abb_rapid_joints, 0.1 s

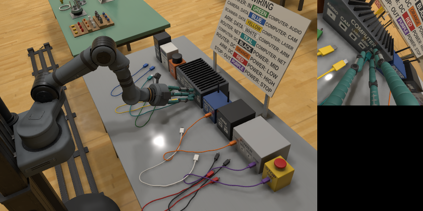R joints -60 78 57 116 -1 -69 111, 714 34 56, 91 0 -42, 42 1 91, 31. Torso joints 706. Base. Camera 241 -908 963, 23 70 -67, 90 -42 -12
MoveAbsJ [-59.7,78.2,57.5,115.9,-1.0,-68.9,110.9], vmax, fine, tool0;
g_MoveTo 31.4;
Set_torso [706.1];
Set_base [0.0,0.0,0.0];

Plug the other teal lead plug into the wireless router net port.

MoveAbsJ [-61.1,80.1,54.6,119.4,-1.1,-69.7,111.0], vmax, fine, tool0;
Set_base [0.0,-0.1,0.0];
